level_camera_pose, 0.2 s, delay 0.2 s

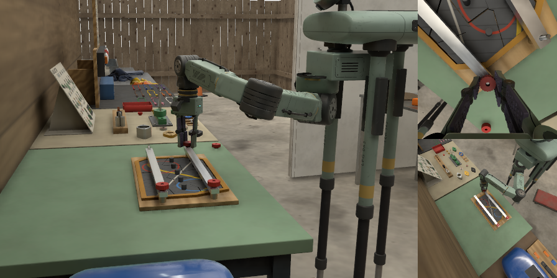R -67 365 1547, 0 100 -1, -87 0 49, 28. Base. Camera 428, 0 22 97, 100 0 0
R483591637500600499413500549028 B500500500

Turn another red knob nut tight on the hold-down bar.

R483592637500600500485500599019
